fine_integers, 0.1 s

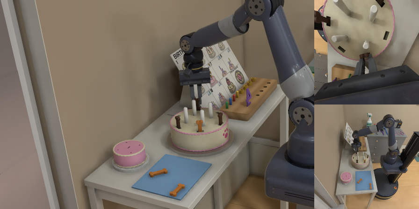R 499 -60 959, -3 6 -100, 87 50 0, 12. Base. Camera -323 1450 1740, 50 -76 -41, -85 -51 -11
49909,-6000,95938,-15493,-26664,-496,1238,0,0,0

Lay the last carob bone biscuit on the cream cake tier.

50088,-6356,95579,-15008,-25832,-1322,1139,1,-5,0
